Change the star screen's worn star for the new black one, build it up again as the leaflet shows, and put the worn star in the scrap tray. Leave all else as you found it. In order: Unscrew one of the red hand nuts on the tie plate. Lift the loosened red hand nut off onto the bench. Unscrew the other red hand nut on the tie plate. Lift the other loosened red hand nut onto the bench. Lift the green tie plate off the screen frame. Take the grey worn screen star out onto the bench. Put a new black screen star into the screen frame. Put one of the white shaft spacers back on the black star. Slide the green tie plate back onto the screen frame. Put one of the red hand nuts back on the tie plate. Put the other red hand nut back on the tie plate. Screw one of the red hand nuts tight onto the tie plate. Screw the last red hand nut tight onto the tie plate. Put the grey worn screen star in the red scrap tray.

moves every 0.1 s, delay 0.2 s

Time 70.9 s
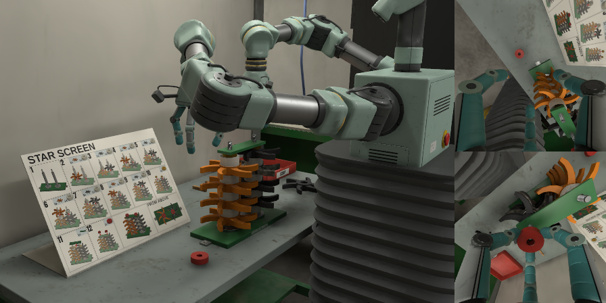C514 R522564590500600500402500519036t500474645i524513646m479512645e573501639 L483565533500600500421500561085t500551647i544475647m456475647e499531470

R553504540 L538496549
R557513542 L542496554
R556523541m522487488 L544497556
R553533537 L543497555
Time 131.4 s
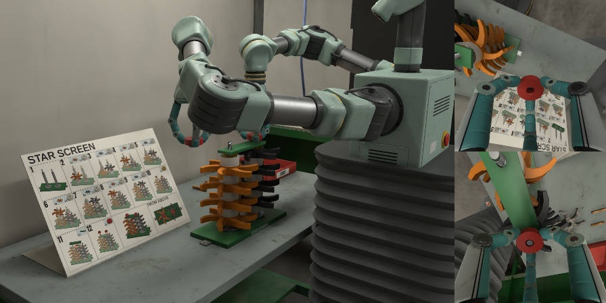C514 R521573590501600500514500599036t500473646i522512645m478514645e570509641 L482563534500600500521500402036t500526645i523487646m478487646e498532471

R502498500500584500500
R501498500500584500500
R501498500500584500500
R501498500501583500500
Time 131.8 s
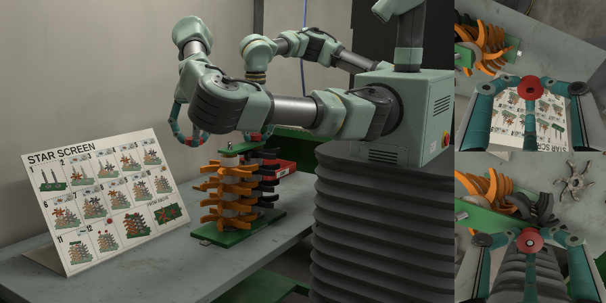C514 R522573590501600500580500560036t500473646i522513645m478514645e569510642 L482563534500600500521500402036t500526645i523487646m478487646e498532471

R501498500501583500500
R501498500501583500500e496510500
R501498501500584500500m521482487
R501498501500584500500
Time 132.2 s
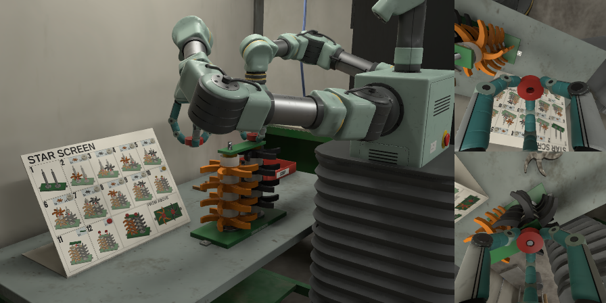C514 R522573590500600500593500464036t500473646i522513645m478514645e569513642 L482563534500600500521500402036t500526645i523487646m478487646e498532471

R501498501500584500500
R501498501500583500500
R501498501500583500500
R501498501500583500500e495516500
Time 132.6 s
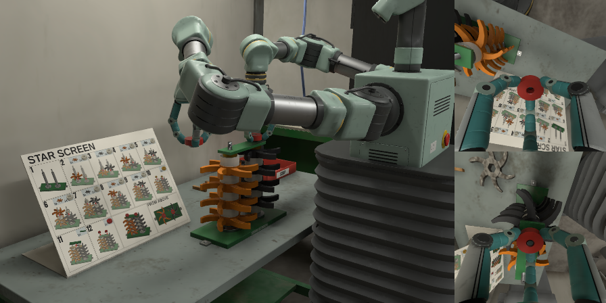C514 R522573590500600500540500409036t500473646i522513645m478514645e568516643 L482563534500600500521500402036t500526645i523487646m478487646e498532471

R502498501500584500500
R502498501500580500500i478488488m521481487
R502498501500559500500
R502498501500535500500
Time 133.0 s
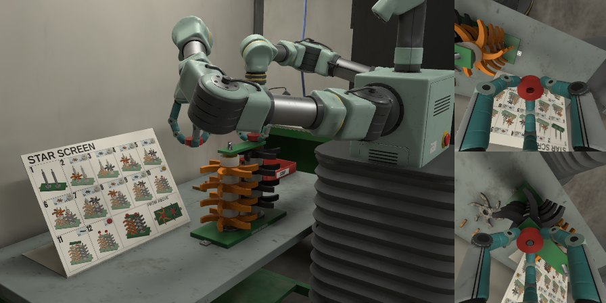C514 R522573589500600500454500411036t500473646i522513645m478514645e567520643 L482563534500600500521500402036t500526645i523487646m478487646e498532471

hold
hold
hold
Rm520480487
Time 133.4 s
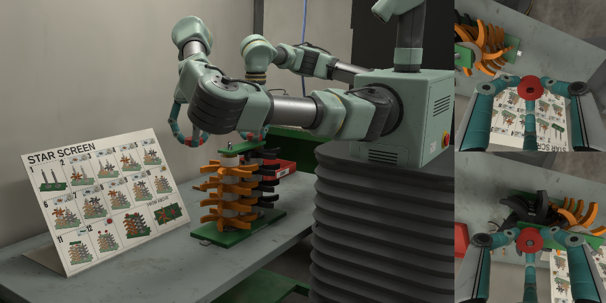C514 R521573589500600500416500446036t500473646i522513645m477513645e566523644 L481563534500600500521500402036t500526645i523487646m478487646e498532471

R502498501500499500500t500514494i483491492m516485491
R502498501500496500500t500505498i494497498m506495498
R502498501500489500500t500499500i501500500m500501500
R502498501500469500500t500498500i502501500m498501500
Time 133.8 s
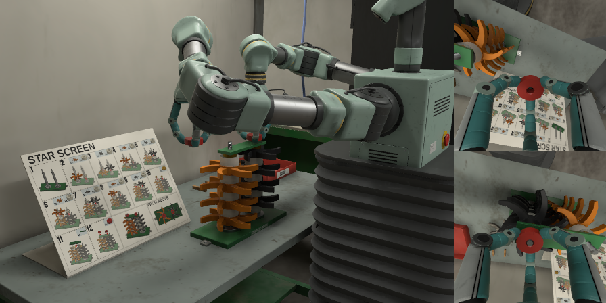C514 R521573589500600500416500446037t500473646i522513645m477513645e566523644 L481563534500600500521500402036t500526645i523487646m478487646e498532471

R502498501500446500500t500497500i503501500m498502500
R502498501500429500500t500496500i503501500m497502500 Lt501479491i475518485m520513490
R502498500500421500500t500496500i505502500m496502500
R502499500500418500500t500496500i505502500m496502500
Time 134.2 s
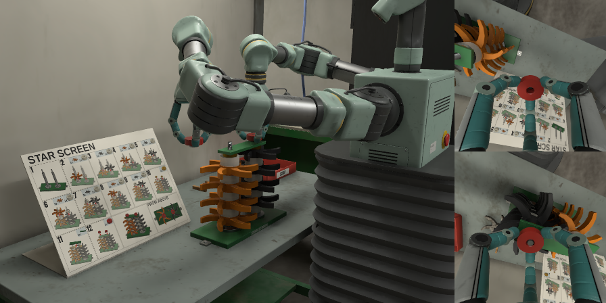C514 R521573590500600500432500427042t500471646i525515646m475515646e566521644 L482563534500600500521500402036t500526645i523487646m478487646e498532471

R502499500499417500500t500498501
R502499500500417500500i502501501m498501501
R501499500500417500500t500499501
R502499500500417500500
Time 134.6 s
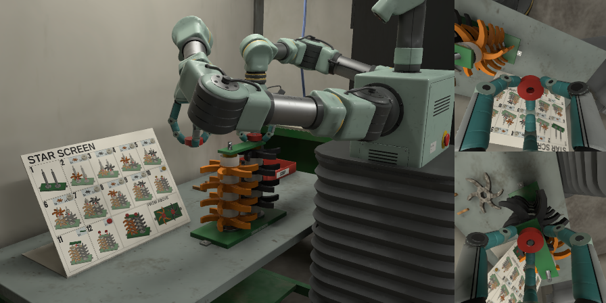C514 R522573590500600500523500403052t500466646i530517646m471517646e568516643 L482563534500600500521500402037t500527646i523487646m478488646e498532471

R502499500500417500500e501493497
R502498500499417500500
R502498500499416500500
R502499501499416500500
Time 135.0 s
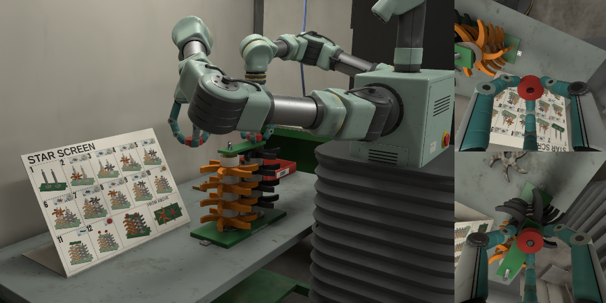C514 R522573590501600500590500457054t500465647i531517647m470518647e569513642 L482563534500600500521500402037t500527646i523487646m478488646e498532471

R501499500500417501500
R502499500500417501500
R502499500500417501500
R502498500500417500500
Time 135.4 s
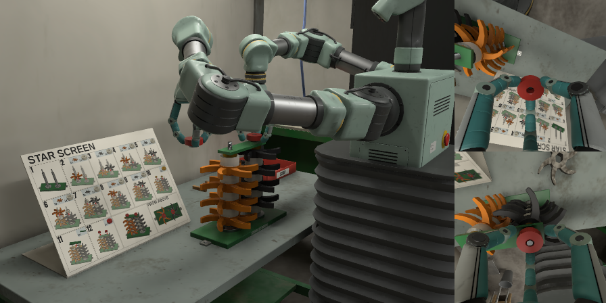C514 R522573590501600500594499533054t500465647i531517647m470518647e569511642 L482563534500600500521500402037t500527646i523487646m478488646e498532471

R501498500499417500500
R501498501500417500500
R502499501500416500500e499500499
R502499501500416500500
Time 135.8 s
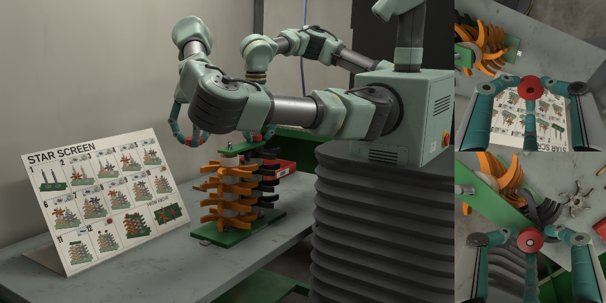C514 R522573589500600500533500594054t500465647i531517647m470518647e570508641 L482563534500600500521500402037t500527646i523487646m478488646e498532471

R502499500499421500500t500505500i496498500m504497500
R502499500499445500500t500512500i489494500m511494500
R501499500500476500500t500504499i497498499m503498499
R502498500500516500500t500507498i490495497m509495497
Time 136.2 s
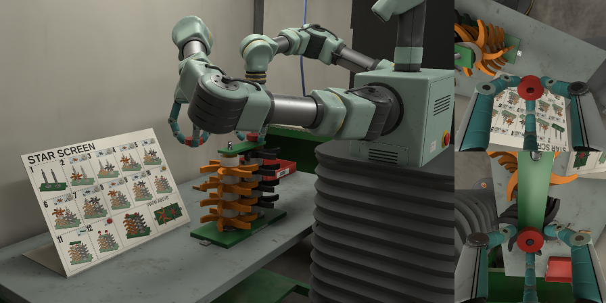C514 R522573590500600500439500579050t500468647i529517647m472516647e570507641 L482563534500600500521500402037t500527646i523487646m478488646e498532471

R502499500500548500500t500514494i483490492m518490492
R502498500500569500500t500522491i474485486m526485486
R502498501500579500500t500521491i473486486m526485486
R501498500501582500500m525485486
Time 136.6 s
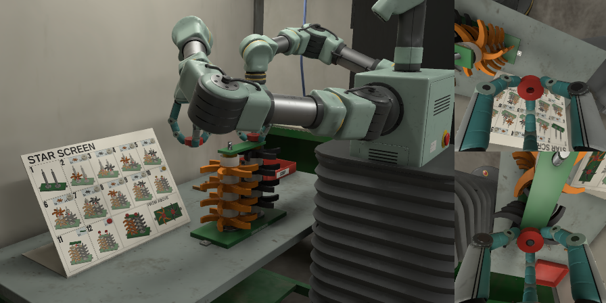C514 R522573590500600500443500582038t500473646i524513646m477514646e570507641 L482563534500600500521500402037t500527646i523487646m478488646e498532471

R501498500501583500500m524485486
R501498500501584500500e497508500
R502498501500584500500
R502498501500584500500
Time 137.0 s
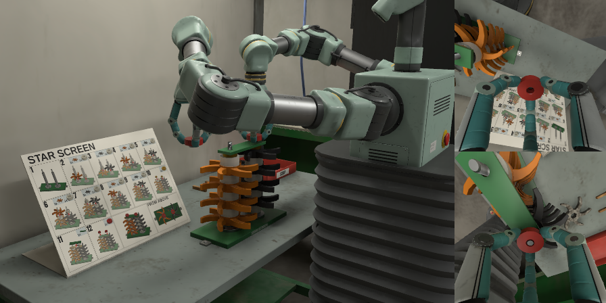C514 R522573589501600500525500597036t500474646i524512646m478513646e570508641 L482563534500600500521500402037t500527646i523487646m478488646e498532471

R502498501500583500500
R502498501501583500500
R502498501501583500500
R502498501501584500500
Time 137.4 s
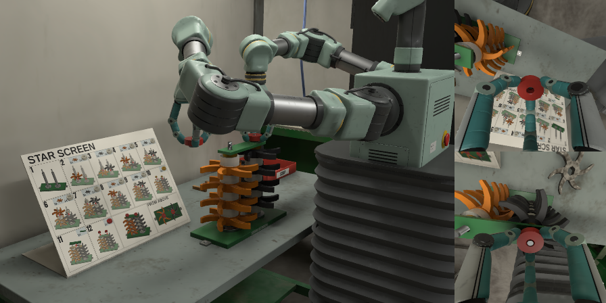C514 R521573589500600499595500530036t500474646i523512646m477513646e569511642 L481563534500600500521500402037t500527646i523487646m478488646e498532471

R502498501500584500500e496511501
R502498501500584500500
R502498501500583500500
R502498501500583500500
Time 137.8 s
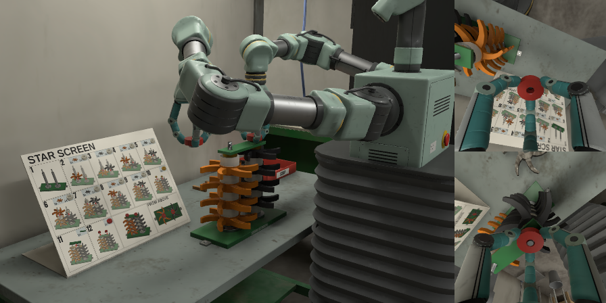C514 R521574590500600500589500454036t500474646i523513646m477513646e569513642 L481563534500600500521500402037t500527646i523487646m478488646e498532471

R502498501500583500500
R502498500500584500500
R502498500500584500500e495516500
R502498500500584500500 Lt501479490i475519484m520511489
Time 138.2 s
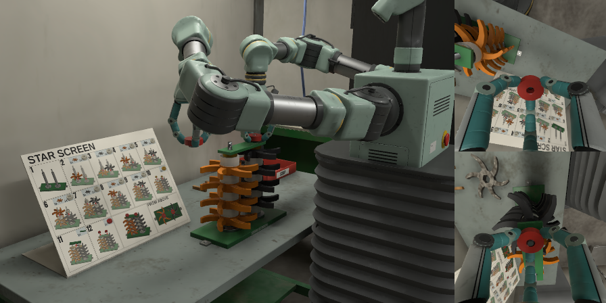C514 R521574590500600500508500400036t500475646i523513646m477513646e568517643 L481563534500600500521500402037t500527646i523487646m478488646e498532471

R502498500500579500500
R502498500500558500500
R502498500500534500500i473488486 Lt501479491i476518486m520512490
hold
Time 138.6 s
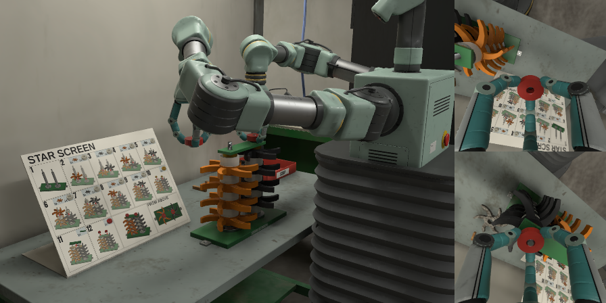C514 R522574590500600500436500424036t500475646i524513646m478513646e567521644 L482563534500600500521500402036t500527645i523488646m478488646e498532471

hold
Lt501479490i475518484m519512490
hold
Rt500515494i479491490m519488491
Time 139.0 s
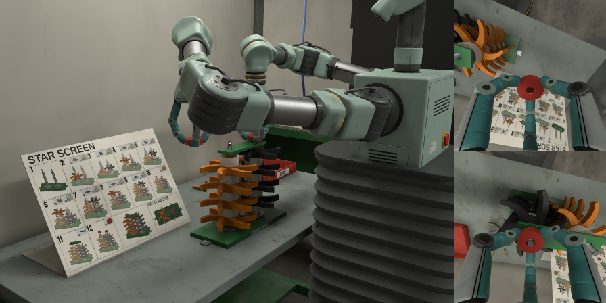C514 R522574590500600500416500446036t500475646i524513646m478513646e566523644 L482563534500600500521500402036t500527646i524488646m478487646e498532471

R501498500500497500500t500505498i492497497m507496497
R501498500500490500500t500499500i501500500m499500500 Lt501479491i475518485
R501498500500471500500t500498500i502501500m498501500
R501498500500450500500t500497500i503501500m498502500
R501498500499433500500t500496500i503502500m498503500
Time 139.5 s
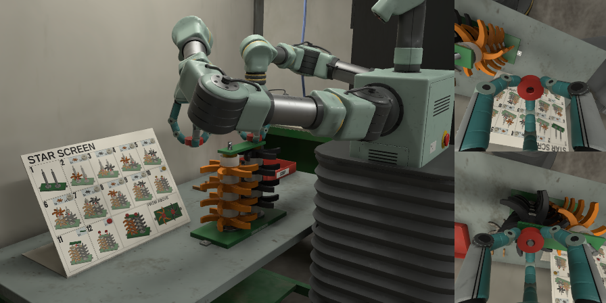C514 R522574590500600500419500441040t500473646i525514646m476513646e566522643 L482563534500600500521500402036t500527646i524488646m478488646e498532471

R501499500499425500500t500494500i504503500m495504500
R502499501499422500500t500494500m495502500
R502499501500421500500t500497500
R502499501500421501500t500499500
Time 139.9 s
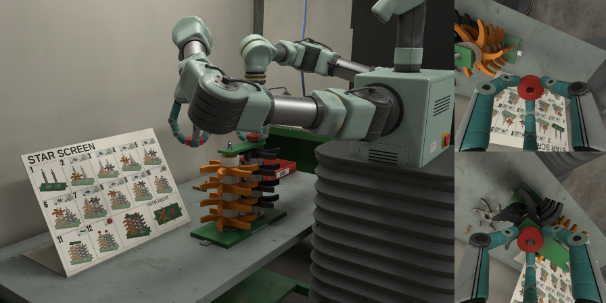C514 R521573590500600500465500406047t500469646i528515646m473516646e567519643 L482563534500600500521500402036t500527646i524488646m478488646e498532471

R502499500500421501500i501501500
R502498500500421500500
R502498500500421500500e501493497
R502498500500420500500 Lt501479491i474517485m518512491
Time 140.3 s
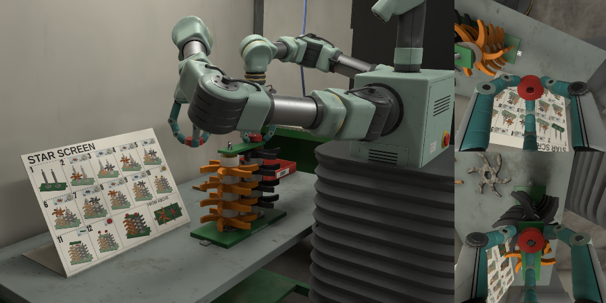C514 R521574590500600500547500412053t500465646i530517646m470517646e568515643 L482563534500600500521500402036t500527646i524488646m478488646e498532471

R502499500499425500500t500504500i497498500m503499500 Lt501479491
R502499500500447500500t500511500i490494500m510495500 Lt501479490i474517484
R502499500500477500500t500511500 Lt501478490i474518484
R502498500500516501500t500502499i497499499m503498499
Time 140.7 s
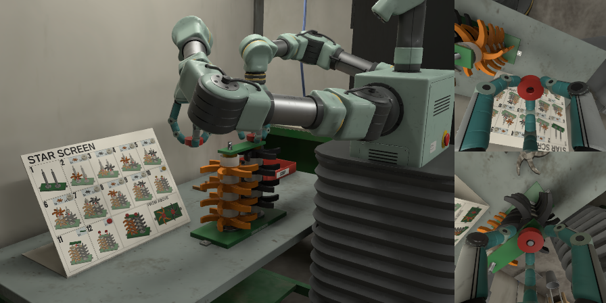C514 R521573590501600500597499477053t500466646i530517646m470517646e569512642 L482563534500600500521500402037t500527646i523487646m478488646e498532471

R502499500500546500500t500507496i490494495m511494495
R502499500500566500500t500515493i480489490m520488490 Lt501479490
R502499500500575500500m518488491e496512501
R502498500500578500500t500517494i477490489m519487490
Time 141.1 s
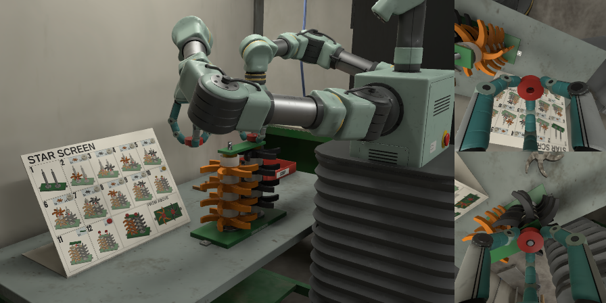C514 R521574590500600500596500473038t500473645i525512646m477514646e569513642 L482563534500600500521500402037t500527646i523487646m478488646e498532471

R502498501500579500500t500519492i474489487m521485488
R502498500500580500500i473488486m522484487
R502499500500580500500
R502498500500580500500
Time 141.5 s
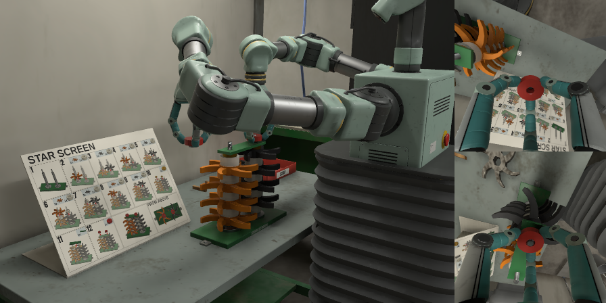C514 R521574590500600500554500416037t500474645i525512646m478514645e568515643 L481563534500600500521500402036t500527645i523487646m478488646e498532471

R502498500500580500500
R502498500500580500500e495517501
R502499500500576500500
R502498500500556500500i472489486m520483488
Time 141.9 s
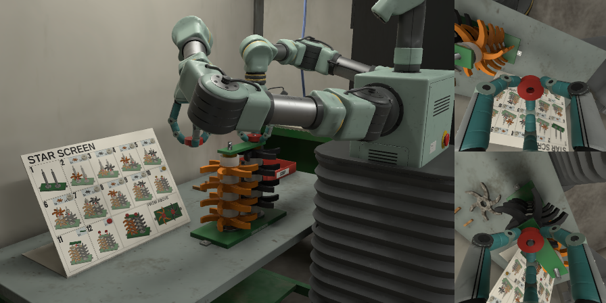C514 R521574590500600500462500408037t500474645i525512646m479514645e567519643 L481563534500600500521500402036t500527645i523487646m478488646e498532471

R502498500500534500500
R502498499i470492486m517479488
Rt500519491i470495486m516477487
R501498500500502500500i470497486m516475487
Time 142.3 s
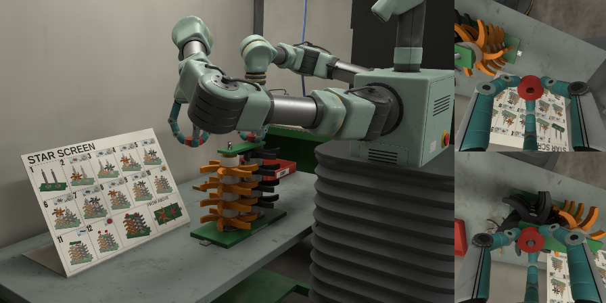C514 R522574590500600500419500442036t500474645i526508645m481518645e566523644 L482563534500600500521500402036t500527645i523487646m478488646e498532471

Ri470498487m515475487
Rt500515494i477495490m515482490 Lt501479490
Rt500505498i492499498m505493498 Lt501479490
R501497501t500499500i501500500m499500500 Lt501479491m519511491
R501496501t500498500i502501500m498501500
R501493501500499500500t500497500i502502500m497501500
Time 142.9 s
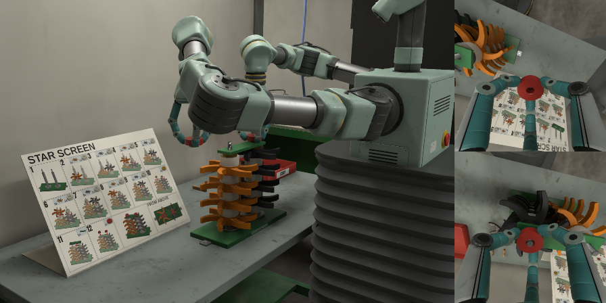C514 R522574590500600500416500445037t500473646i526507646m481518645e566523643 L482563534500600500521500402036t500526645i523487646m477488646e498532471

R501482501500489500500t500497500i502503500m496502500 Lt501479490i475518484
R501471504500478500500t500496500i503505500m495501500 L503498502t501479490
R498468514500468500500t500493500i505508500m490501500 L509498511500501500500t501479490
R496473528500462500500t500496501i502507501m493499501 L516497522500502500500t501479491
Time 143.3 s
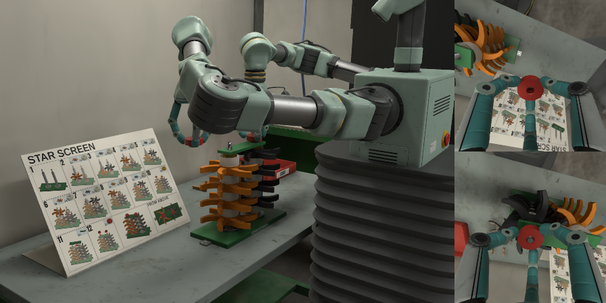C514 R521571590500600500419500441045t500469646i529509646m477520646e566521643 L481563534500600500521500402037t500526645i523487646m478488646e498532471

R491485545500459500500t500494501i504506501m492500501 L525497537500504500500t501479491i475518485
R488496559499458500500t500495501i503504501m495500501 L532497548500505500500t501479491
R486507565499459500500t500496500i503503500m496501500 L536496555500506500500t501479491
R486516566500459500500t500497500i502503500m497501500 L538496557500506500500t501479490
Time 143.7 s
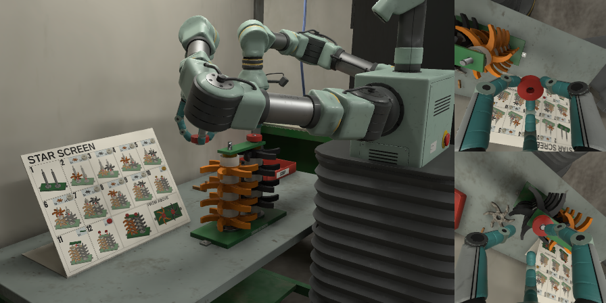C514 R519564601501600500453500412060t500462647i533518647m468520647e572513647 L487563543500600500518500402037t500526645i523487646m478488646e494531479

R486524564500459501500 L538496555500506500500t501479490
R487532562500458501500t500498500i502501500m498501500 L536498550500505500500t501479490
R488543556500458501500 L529504539500504500500t501479490
R491553547500458501500t500498500i502501500m498501500 L521510527t501479491
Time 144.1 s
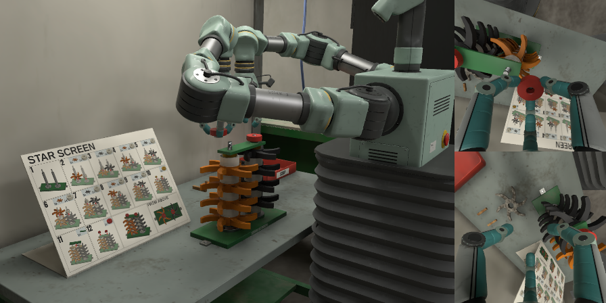C514 R514570622501600499496499400065t500459647i535520647m465521646e576515655 L499562560500600500512500401037t500526645i523487646m478488646e489531497

R493561537501458501500 L513511515t501479491
R494566528501458501500t500498500i502501500m498501500 L507507507501501500500t501479491
R497570519501457501500 Lt501479491
R499572512500458500500i502501500m498501500 Lt501479490
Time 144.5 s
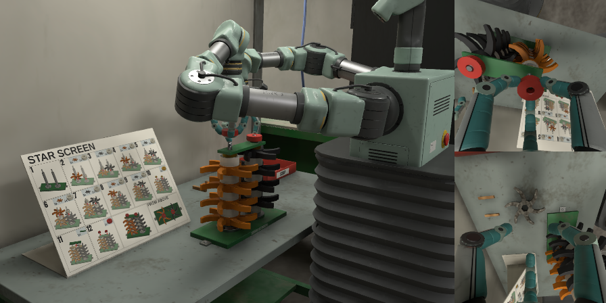C514 R511586634501600499535499406069t500457647i537521647m464521646e577523659 L504565567500600499510499400037t500526645i523487646m478488646e487532504

R501573506500461500500t500499500i501501500 Lt501479490
R501572503500466500500 Lt501479490
R502564500500476501500 Lt501479490
R502552500500485501500 Lt501479491
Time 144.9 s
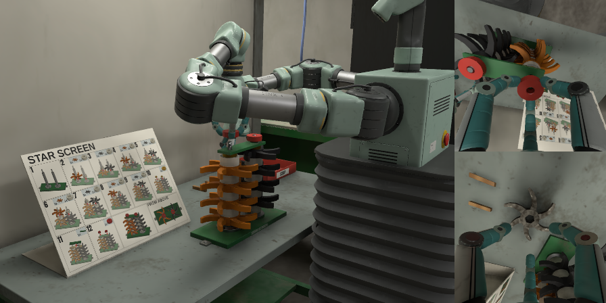C514 R510608638501600500572499430072t500456647i538522647m462522646e576536661 L504566567500600500509500400037t500526645i523487646m478488646e487534505

R502533500 Lt501479491
R502517500 Lt501479491
Lt501479491
Lt501479491
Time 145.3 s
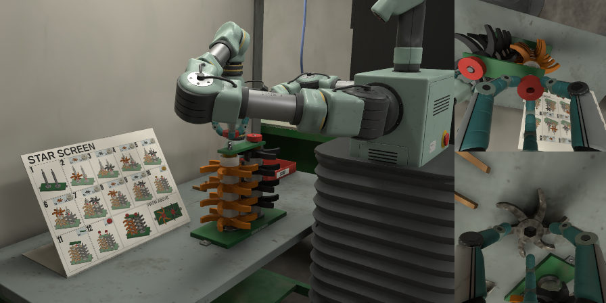C514 R510625638501600500583499444072t500456647i538522647m462522646e575548660 L504566567500600500509500400037t500526645i523487646m478488646e487534505

Lt501479490
Lt501479490
L501499500500497500500t501479490
L500499500500483500500t501479491
L500500499500469500500t501479491
L500503499500470500500t501479491
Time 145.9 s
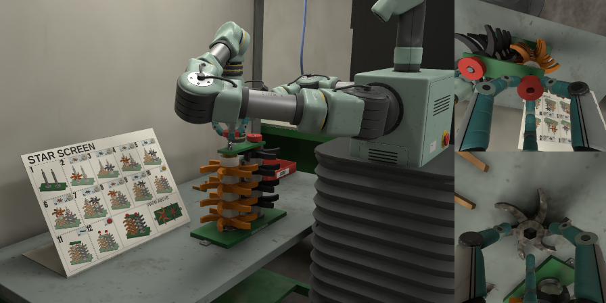C514 R510625638500600500583500444072t500456647i538522647m462522646e575548660 L504566567500600500509500400037t500526645i523487646m478488646e487534505

L501506500t501479491
L501508500t501479491
L501508500t501479490
L501506500500499500500t501479490
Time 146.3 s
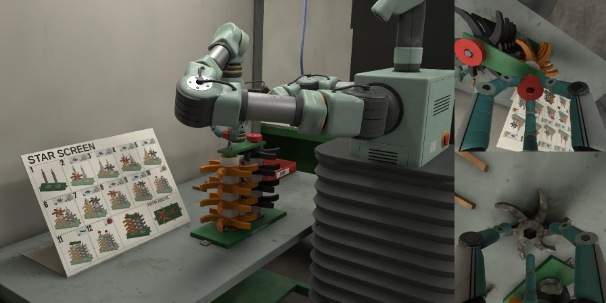C514 R510625638500600500583500444072t500456647i538522647m462522646e575548660 L504567567500600500538500407037t500526645i523487646m478488646e487537505

Lt501479490
Lt501479491
Lt501479491
Lt501479491
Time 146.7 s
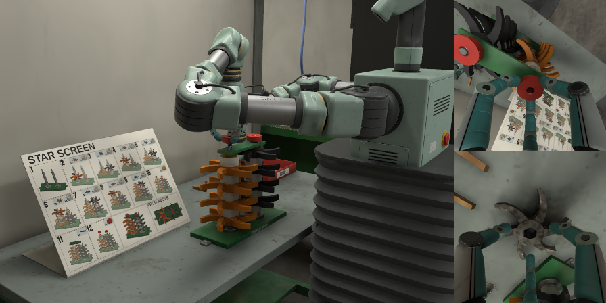C514 R510625638500600500583500444072t500456647i538522647m462522646e575548660 L503569567500600500539500408037t500526645i523487646m478488646e487538505

Lt501479491
L502499500t501479491
L502501500t501479491
L502504500t501479491
L502506501t501479490
L502506501500504500500t501478490
L502504501500525500500t501479490
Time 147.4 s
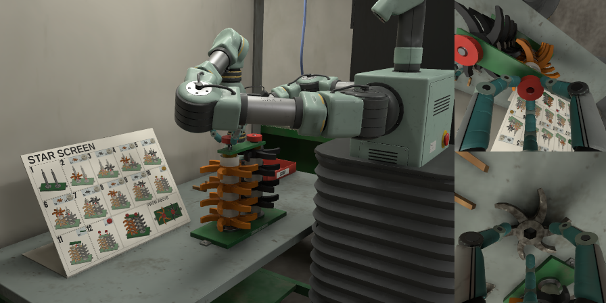C514 R510625638500600500583500444072t500456647i538522647m462522646e575548660 L503570567500600500539500408037t500526645i523487646m478488646e487539505

L502501501500549500500t501479491
L501500501500569500500t501480491
L501500501500578500500t501479491
L502500501500582500500t501479491i475519485
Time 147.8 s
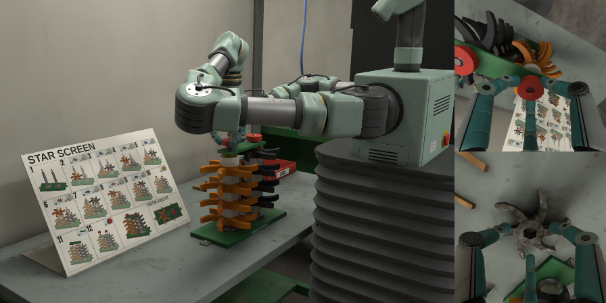C514 R510625638500600500583500444072t500456647i538522647m462522646e575548660 L504572567500600500511500401037t500527645i523487646m477488646e487537504

L502500501500583500500t501479491
L502500500500583500500t501480491
L502500500500583500500t501479491
L502500500500583500500t501479490i476518485
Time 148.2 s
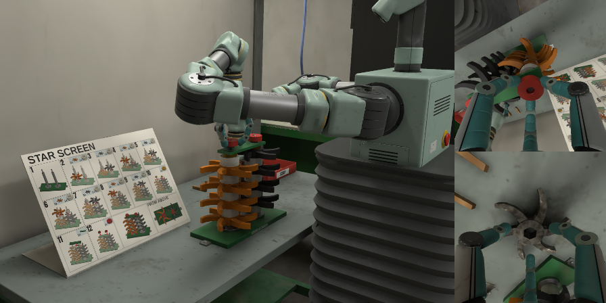C514 R510625638500600500583500444072t500456647i538522647m462522646e575548660 L504572567500600500439500421037t500527646i523487646m477488646e488533502

L502500500500583500500t501479491
L502500500500584500500t501479491
L502500500500584500500t501479490
L502500500500584500500t501479490
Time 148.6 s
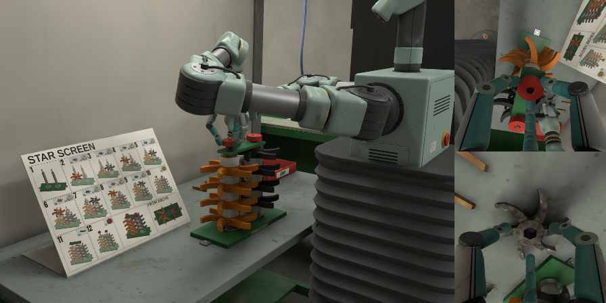C514 R510625638500600500583500444072t500456647i538522647m462522646e575548660 L504572567500600500400500509037t500527645i523487646m477488646e489527500

L502500500500583500500t501479491
L502500500500583500500t501479491i476518486
L502500500500583500500t501480491
L502500500500584500500t501480491
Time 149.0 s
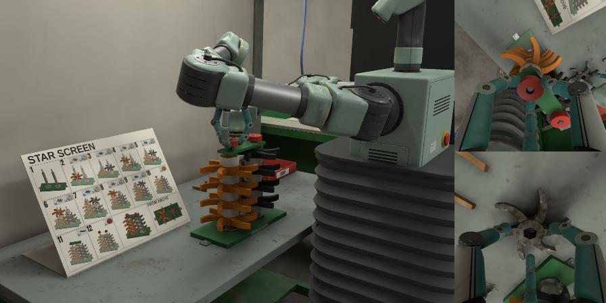C514 R510625638500600500583500444072t500456647i538522647m462522646e575548660 L504572567500600500436500577037t500526645i523487646m478488646e490524499

L502500500500584500500t501479491
L501500500500584500500t501479491
L501500500500583500500t501479491
L501500500500583500500t501480491
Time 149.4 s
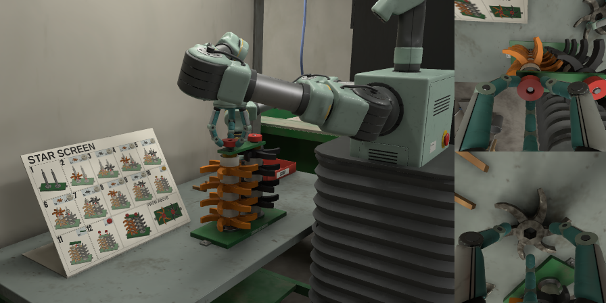C514 R510625638500600500583500444072t500456647i538522647m462522646e575548660 L504572566500600500521500598037t500526645i523487646m477488646e491520498

L501500500500583500500t501479491i476518485
L501500500500584500500t501480491i475519485
L501500500500584500500t501480491
L501500500500584500500t501480491m519510490
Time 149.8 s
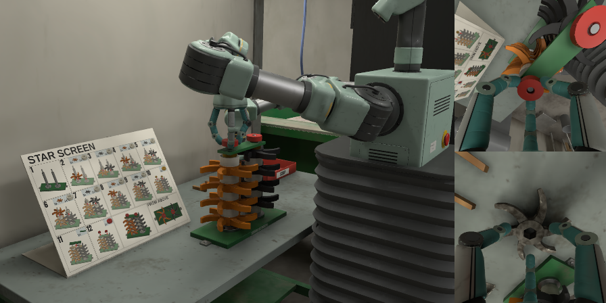C514 R510625638500600500583500444072t500456647i538522647m462522646e575548660 L504572566500600500594500535037t500526645i523487646m477488646e492517497

L501500501500579500500t501480491
L501500501500558500500t501480491i476518485
L501499500500534500500t501480491i476518486m519510491
Lt501480491i476518485
